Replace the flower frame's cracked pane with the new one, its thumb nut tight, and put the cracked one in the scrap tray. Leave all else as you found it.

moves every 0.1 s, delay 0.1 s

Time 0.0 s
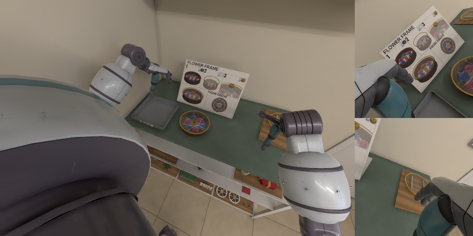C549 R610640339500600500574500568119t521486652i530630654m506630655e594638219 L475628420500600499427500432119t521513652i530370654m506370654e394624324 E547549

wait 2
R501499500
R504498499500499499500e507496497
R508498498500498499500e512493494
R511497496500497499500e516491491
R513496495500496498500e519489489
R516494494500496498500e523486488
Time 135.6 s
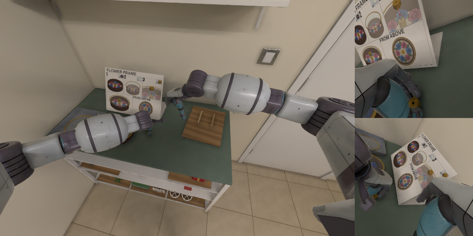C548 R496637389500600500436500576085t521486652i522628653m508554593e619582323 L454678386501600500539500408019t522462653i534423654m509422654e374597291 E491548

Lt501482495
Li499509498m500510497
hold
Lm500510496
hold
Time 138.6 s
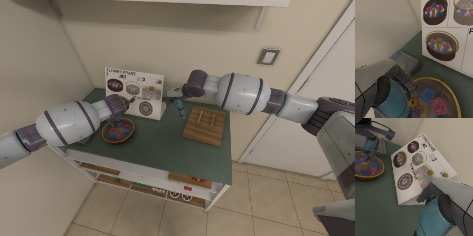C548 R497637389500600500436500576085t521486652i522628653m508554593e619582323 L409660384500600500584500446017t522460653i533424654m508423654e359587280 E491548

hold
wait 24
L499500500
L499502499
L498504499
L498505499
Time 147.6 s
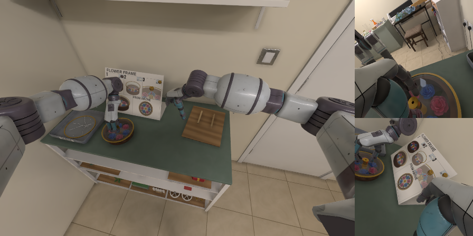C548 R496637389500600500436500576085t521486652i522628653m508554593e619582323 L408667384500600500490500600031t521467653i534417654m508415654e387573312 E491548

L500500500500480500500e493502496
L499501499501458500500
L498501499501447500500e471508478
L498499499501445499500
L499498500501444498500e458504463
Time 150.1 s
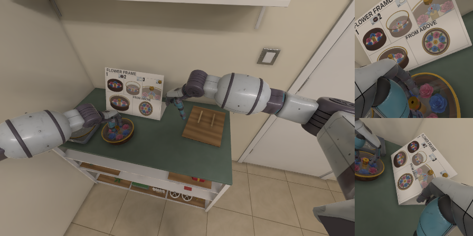C548 R497637389500600500435500576085t521486652i522628653m508554593e619582323 L408666383501600499509499400035t521469654i534415655m509414655e346578265 E491548

L501501502500446502500
L501500502500445502500e535525536
L501501500499460502500
L501500500499482502500
hold
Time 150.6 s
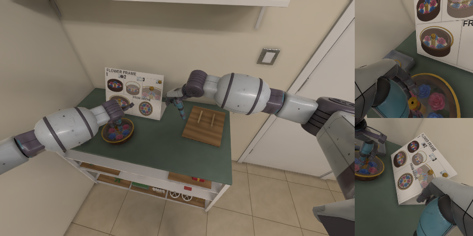C548 R496637389500600500436500576085t521486652i522628653m508554593e619582323 L408666384502600501582499443035t521469654i534415655m509414655e359591278 E491548

hold
hold
hold
hold
hold
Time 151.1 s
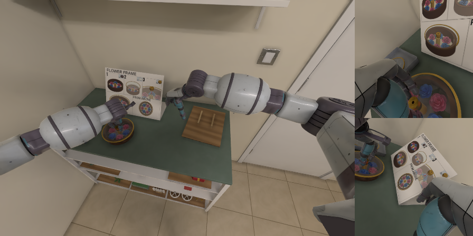C548 R496637389500600500436500576085t521486652i522628653m508554593e619582323 L409666384500600500584500446035t521469654i534415655m509414655e360591279 E491548

hold
hold
L499500500t500495500i500502500m500502500
L498500501t500493500i500505500m500505500
Lt500493500i500505500m500505500
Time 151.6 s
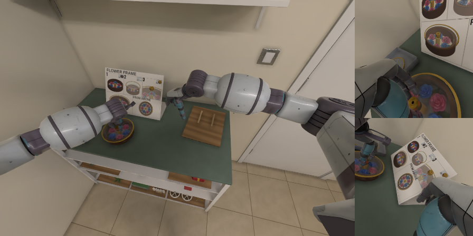C548 R496637389500600500435500576085t521486652i522628653m508554593e619582323 L408666384500600500584500446034t521469654i534415655m509415655e360591279 E491548

Lt500494500i500505500m500505500
Lt500500499i500505500m500505500
Lt501496499i500501500m500501500
Lt501490497i499503499m500502498
L500500500500504500500t501487497i499503499m500503498
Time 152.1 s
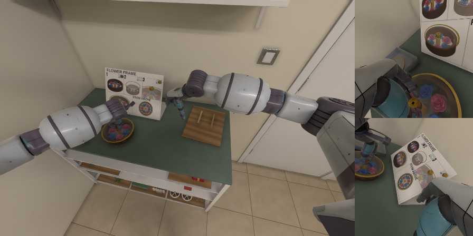C548 R496637389500600500435500576085t521486652i522628653m508554593e619582323 L408666384500600500584500446022t521464653i534422655m509421655e360591279 E491548

L500500500500522500500t501487496i499504498m500504498
L499500500500543500500t502486496i500505498m500505498e473480474
L499500499500553500500t501485496m500506498
L498499498500554499500t501483495i499506498e472473471
L499500499500548498500t500482494i499507498m499507497
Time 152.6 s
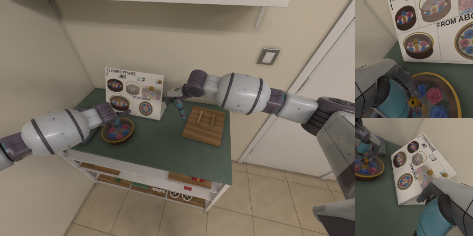C548 R496637389500600500435500576085t521486652i522628653m508554593e619582323 L408667384499600499548500412018t523460653i534423654m509422653e352585271 E491548

L499500500501541498500m499508497
L499500500501537498500t499482494i499509498m500509497
L499499500500532498500e493478502
L499499500500527499500e497476508
L499500501500525499500
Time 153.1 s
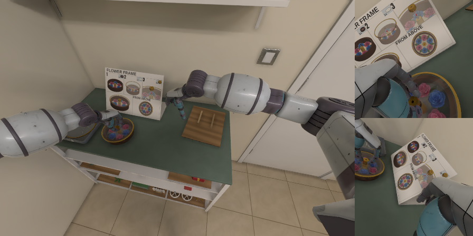C548 R496637389500600500436500576085t521486652i522628653m508554593e619582323 L408666384499600500476499403016t523459652i534424654m509421654e345574266 E491548

L499500501500525499500
L499500501500525499500
L499500501500525500500
L499500501499525500500e506504511
L499500501499526500500
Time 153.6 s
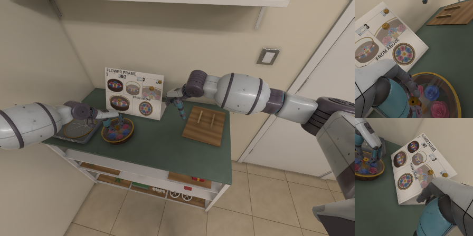C548 R496637389500600500435500576085t521486652i522628653m508554593e619582323 L408667384500600500435500424016t523459652i534424654m509422654e346570270 E491548

L500500501499527500500
L500500501499533500500e516513519
L500501501499538500500
L500501501499543500500e528510535
L500501501499549501500
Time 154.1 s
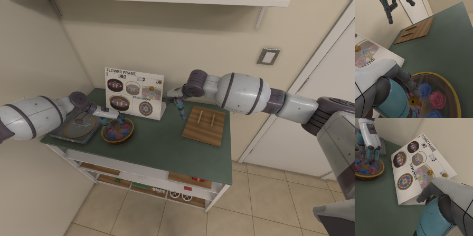C548 R497637389500600500436500576085t521486652i522628653m508554593e619582323 L408666384500600501405500470016t522459652i534424654m509422654e352575278 E491548

L501501501499554501500e543504550
L501501501498556501500
L501500501498556502500e549497549
L502500500498556502500
L502500500499557503500e542492536
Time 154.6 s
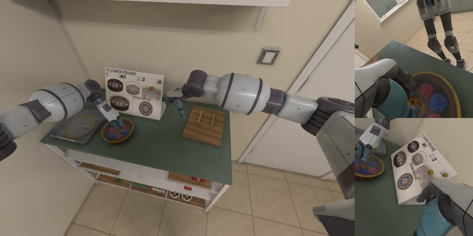C548 R496637389500600500436500576085t521486652i522628653m508554593e619582323 L407667384502600501420501560016t522459652i534424654m509422654e373577300 E491548

L502500500499557503500
L501500500499546502500
L501500500498524502500
L500500499499508502500t499482495i498506498m500508497
L500500499e500496502
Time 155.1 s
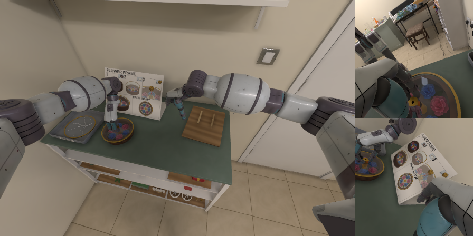C548 R496637389500600500436500576085t521486652i522628653m508554593e619582323 L407667385501600500489500599016t522460653i534425654m509422654e386574312 E491548

hold
hold
Lt499484495i499505498m500506497
Lt499485495m500506498
Lt499486496i499504499
hold
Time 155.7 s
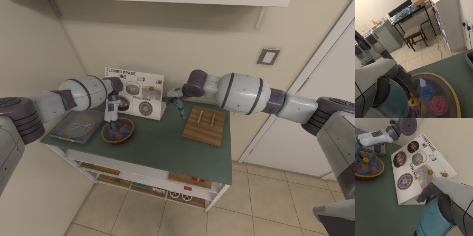C548 R496637389500600500436500576085t521486652i522628653m508554593e619582323 L408666384500600500490500600017t521460653i534424654m509422654e386573312 E491548

Lt499484495i499506498m500507497
hold
Lt499491498i499503499m500504499
Lt500499500i500500501m500501500
Lt500501500i500499500m500499500
Li500499500m500499500
Lt500500499i500498500m500498500
L500500500t500500499i500498500
Lt500504500i500495500m500495500
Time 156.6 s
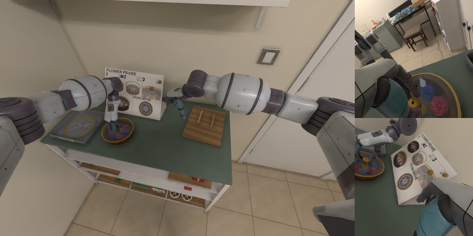C548 R496637389500600500436500576085t521486652i522628653m508554593e619582323 L408666384500600500490500600021t521463653i534423654m509420654e386573312 E491548

Lt500508500i500493500m500493500
hold
Lt500504500m500498500
hold
hold
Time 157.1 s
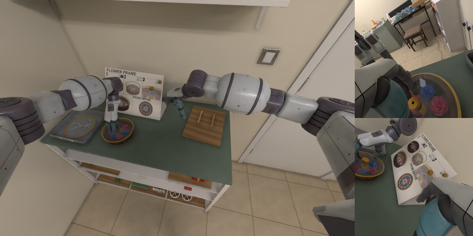C548 R496637389500600500435500576085t521486652i522628653m508554593e619582323 L408666384500600500491500600036t521470653i534415654m509413654e386573312 E491548

L500500500500490500500
L500500500500468500500
L499501499501451500500e478508482
L498501499501445499500
L498499499501444498500e459505465
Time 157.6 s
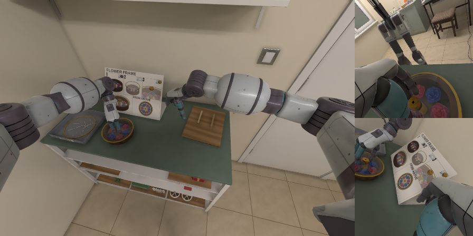C548 R496637389500600500436500576085t521486652i522628653m508554593e619582323 L408667384498600500444499583036t521470653i534415654m509414654e382576308 E491548

L499500498501444498500
L500500499502444499500e451502453
L500499499502444499500
L500499498502447498500e457495451
L500498499503452497500i500499500
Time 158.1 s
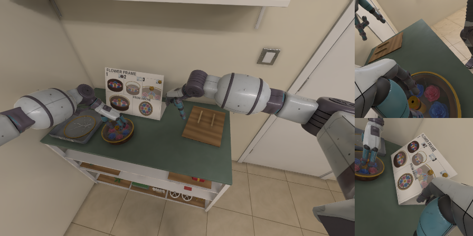C548 R497637389500600500435500576085t521486652i522628653m508554593e619582323 L408667384498600498400497497036t521470653i534415654m509414654e360577288 E491548

L500498500503456498500e472483466
L501499499502463498500
L501498500502471499500e485482484
L501502499502475499500
L501500500502476499500
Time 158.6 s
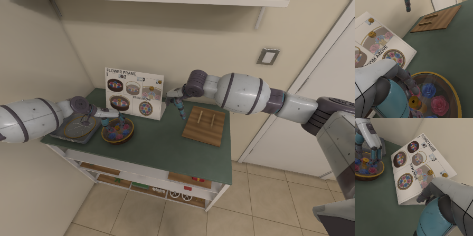C548 R496637389500600500435500576085t521486652i522628653m508554593e619582323 L408667384499600499425498434036t521470653i534414654m509414654e348569273 E491548

L501498499501477499500
L502499499501478499500e496494494
L502500499501478500500e497508490
L502500499501477500500e498520487
L501500500500477500500e499526486
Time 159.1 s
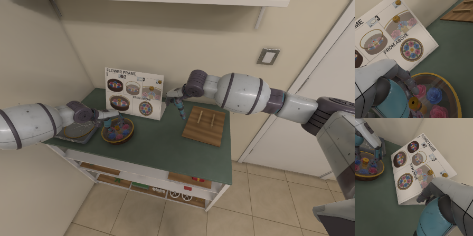C548 R496637389500600500436500576085t521486652i522628653m508554593e619582323 L408666384500600499459500409036t521470653i534414654m509414654e345566270 E491548

L501501500500475501500e502532487
L501500501501470501500
L501500501501465501500
L501499501501460501500
L501501501500453501500e520525518
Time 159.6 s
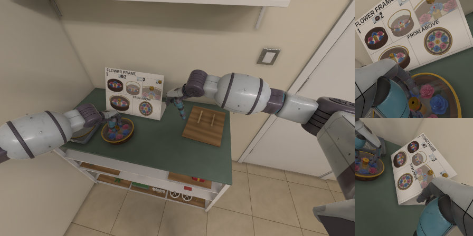C548 R497637389500600500436500576085t521486652i522628653m508554593e619582323 L408666384501600500512499401036t521470653i534414654m509414654e346580265 E491548

L501501502500447502500
L501500502500444502500e534526535
L501501501499454502500
L501500500499476503500
hold
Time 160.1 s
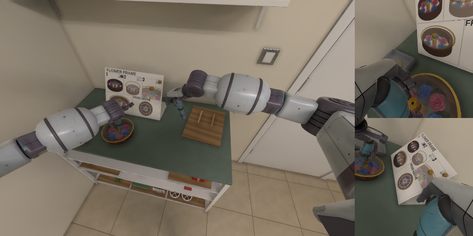C548 R496637389500600500436500576085t521486652i522628653m508554593e619582323 L408666384502600501583499445036t521470653i534414654m509414654e359592276 E491548

hold
hold
hold
L501500501
hold
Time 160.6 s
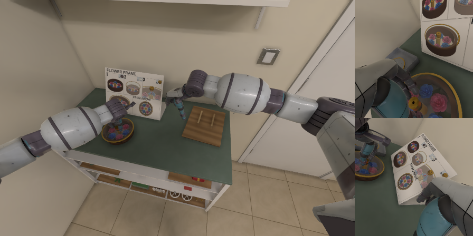C548 R496637389500600500436500576085t521486652i522628653m508554593e619582323 L408666384500600500584500446036t521470653i534414654m509414654e361593278 E491548

hold
L499500499t500498500i500502500m500501500
L498500499t500495500i500505500m500505500
Lt500491500i500509500m500508500
Lt500496500i500505500m500504500
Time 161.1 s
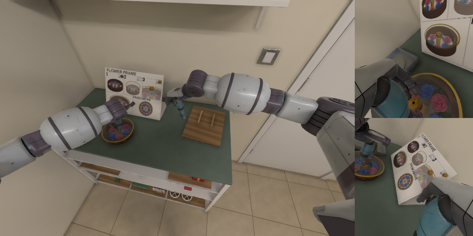C548 R496637389500600500435500576085t521486652i522628653m508554593e619582323 L408666384500600500584500446030t521467653i534417654m509417654e361593278 E491548

Lt500497500i500505500m500504500
Lt500499500i499500500m500499500
Lt501492498i499504499m500503499
L500500500500503500500t502484495i499507497m499506497
L500500500500522499500t502481494i499509497m499508497
L499500499500543499500e471479473
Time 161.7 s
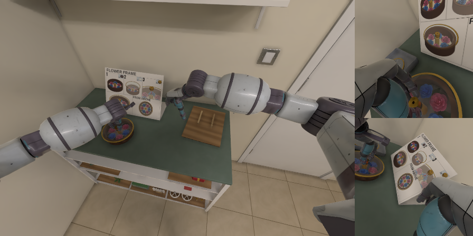C548 R496637389500600500435500576085t521486652i522628653m508554593e619582323 L408667384500600500581500442018t521461652i534423654m509423653e360593278 E491548

L498499498500554499500t502483495i499508498m500507498
L499499498500554499500t501483495
L499500499501547499500i498509497e479475479
L499500499501541498500
L499500499500537498500
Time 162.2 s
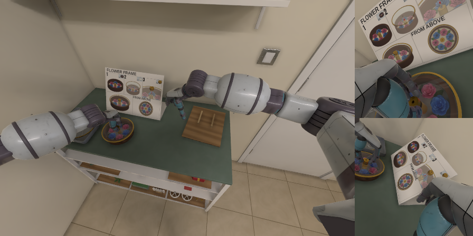C548 R497637389500600500435500576085t521486652i522628653m508554593e619582323 L408667384499600500506500400016t523460652i534423654m508424653e348582266 E491548

L499500499500532498500
L499500499500527499500t499484495e497479507
L499500499500525499500
L499500500499525499500
L499500500499525500500
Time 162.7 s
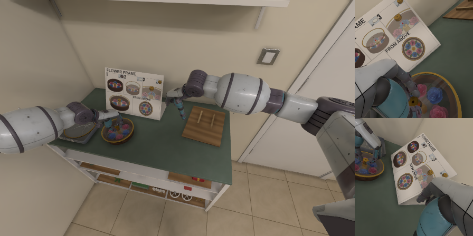C548 R496637389500600500436500576085t521486652i522628653m508554593e619582323 L407667384499600501454500411016t523460652i533423654m508423653e345571266 E491548

L499500500499526500500
L498500500499526500500e507504511
L498500500499526500500t498485495
L499501500499529500500
L500501500499534500500
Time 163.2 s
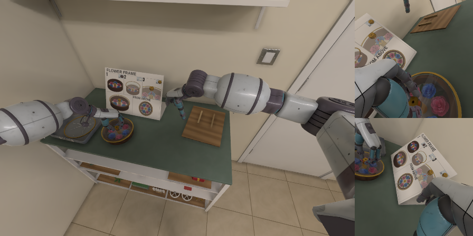C548 R496637389500600500436500576085t521486652i522628653m508554593e619582323 L407667384499600500418500442016t522460652i533423654m508423653e347572271 E491548

L500501500499539500500e522511528
L500501500498545500500
L500501501498551501500e537505546
L501501501498554501500
L501500501498555501500e547498550
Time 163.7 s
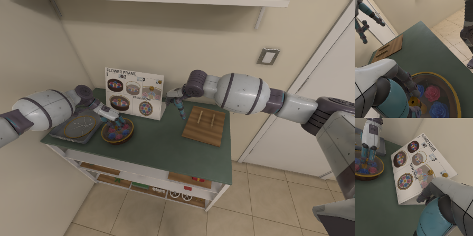C548 R496637389500600500436500576085t521486652i522628653m508554593e619582323 L407667384501600502402500518016t521460652i533423654m508423653e360578286 E491548

L501500501498556502500
L501500501498556502500
L501500500498556502500e540491534
L502500500499556503500
L502499500499542503500
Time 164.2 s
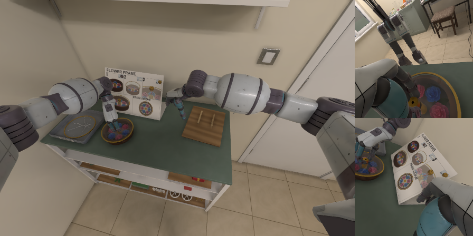C548 R496637389500600500435500576085t521486652i522628653m508554593e619582323 L407667384502600501463500593017t521460652i533424653m508423653e381577307 E491548

L501499500499521502500
hold
hold
hold
hold
hold
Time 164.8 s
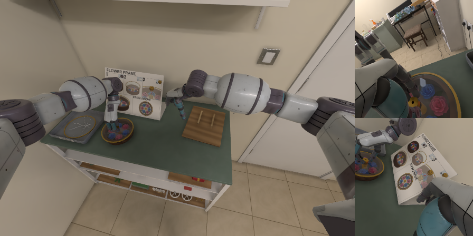C548 R496637389500600500435500576085t521486652i522628653m508554593e619582323 L408667384500600500490500600017t521461652i533424653m508424653e386575311 E491548

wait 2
Li499507498
Lt500493498i500504499m500503499
Lt500501500i499500500m500501500
Li500499500m500499500
hold
Lt500500499i500499500m500499500
Lt500501500i500498500m500498500
Lt500505500i500494500m500494500
Lt500507501i500493500m501493500
Lt501505501m501494501
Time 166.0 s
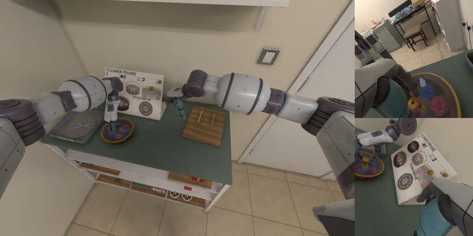C548 R496637389500600500436500576085t521486652i522628653m508554593e619582323 L407667384500600500490500600027t521465652i534419654m508418653e386574311 E491548

hold
L500500500500486500500i500499501m500499501
L500500499500464500500e488505490
L499501499500449500500
L498501499501444499500t500501500e466507472
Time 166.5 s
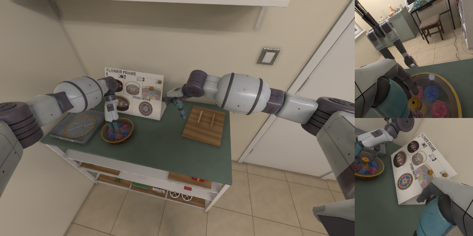C548 R496637389500600500436500576085t521486652i522628653m508554593e619582323 L407666384499600500459500591035t521469653i534414655m509414655e384576310 E491548

L498501498501444498500
L498499499501444498500e453504457
L500500498501444498500
L500500498502444498500e453499448
L499499499502447498500
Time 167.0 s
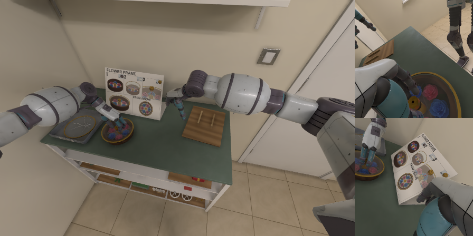C548 R497637389500600500435500576085t521486652i522628653m508554593e619582323 L408667384498600499401499513035t521470653i534415655m509414655e364578292 E491548

L499499499502453498500e466490458
L501501498502458498500e472484468
L501500499502464499500
L500499500502471499500
L501500499502475499500
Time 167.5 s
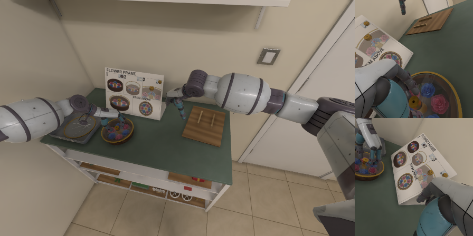C548 R496637389500600500435500576085t521486652i522628653m508554593e619582323 L407666384499600499420498440036t521470653i534415655m509414655e349572274 E491548

L501500499502476499500e492484492
L501499499501476499500e494488493
L501499499501476500500e495501490
L502502498500477500500e497516487
L501501499500477500500e499524486
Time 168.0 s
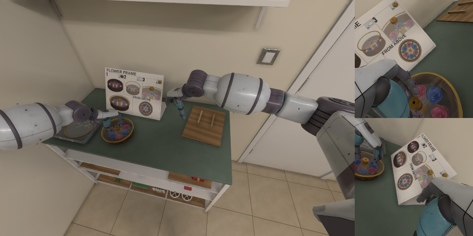C548 R496637389500600500435500576085t521486652i522628653m508554593e619582323 L407667384500600499454499411036t521470653i534415655m509414655e345567269 E491548

L501499500501476500500e501528486
L501501500501471501500e504531488
L500502500500466501500
L500499501501463501500
L501500501501457501500
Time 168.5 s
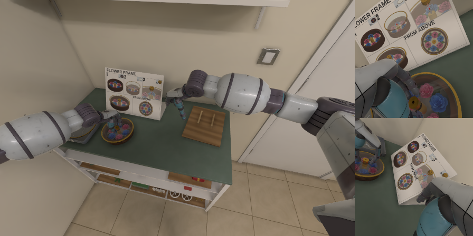C548 R496637389500600500435500576085t521486652i522628653m508554593e619582323 L407666384501600499505499400036t521470653i534415655m509414655e346581264 E491548

L501502501500449502500e524527522
L501501501500445502500
L501500501500447502500e535525535
L501502500499465502500
L501501500499486502500
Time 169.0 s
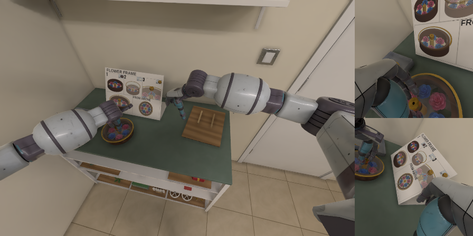C548 R496637389500600500435500576085t521486652i522628653m508554593e619582323 L407667384502600501581499442036t521470653i534415655m509414655e358594274 E491548

L500500499499497502500
hold
hold
hold
hold
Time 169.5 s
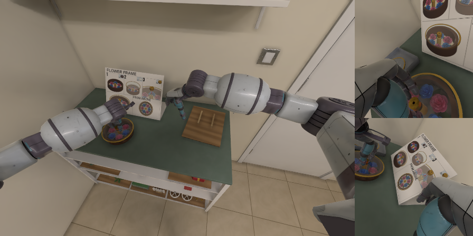C548 R496637389500600500436500576085t521486652i522628653m508554593e619582323 L407667384500600500584500447036t521470653i534415655m509414655e361596277 E491548

hold
hold
Lt500499500i500502500m500501500
Lt500496500i500505500m500504500
Lt500495500i500506500m500505500
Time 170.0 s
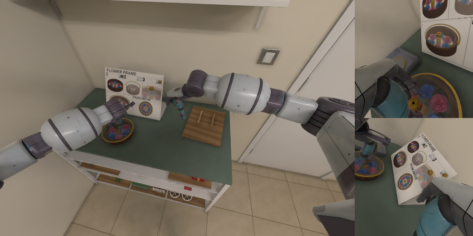C548 R496637389500600500435500576085t521486652i522628653m508554593e619582323 L407667384500600500584500446034t521470653i534416655m509414655e361596277 E491548

Lt500495500i500506500m500505500
Lt500496500i500505500m500505500
Lt500496500m500505500
Lt500501500m500501500
Lt500493498i499505498m500502498
